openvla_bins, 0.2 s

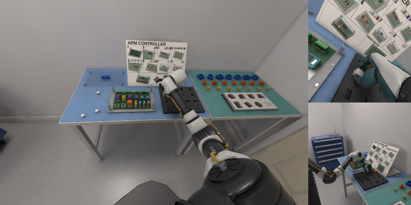R 77 -66 807, -8 68 73, -10 -73 67, 14, tips 15 32 124, 24 61 125, 6 61 125, -10 40 62, -21 39 56. Base. Head -36 40. Camera 574, 9 -68 -73

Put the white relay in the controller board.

128 127 127 128 128 128 1 128 128 128 128 128 128 128 128 128 128 128 127 128 129 127 128 128 128 128 128
